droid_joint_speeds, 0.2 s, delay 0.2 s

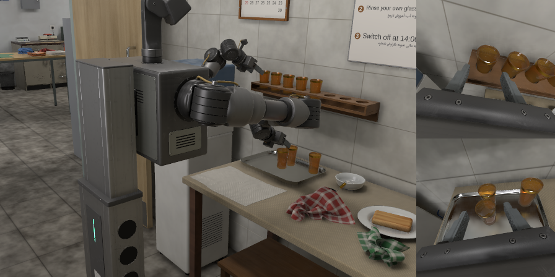R joints 80 10 -103 87 -34 -58 129, 691 1 131, 83 16 -53, 19 -98 1, 70. L joints 64 6 4 77 -45 -82 40, 806 274 399, 85 -1 -53, -1 -100 0, 62. Torso joints 701. Base. Camera -636 -1086 689, 61 73 -31, 77 -64 2

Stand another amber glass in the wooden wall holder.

[0.01, 0.00, -0.03, 0.00, 0.02, 0.01, 0.01, 0.36, 0.00, 0.00, 0.00, 0.00, 0.00, 0.00, 0.00, 0.44, 0.000, 0.000, 0.000, 0.00]
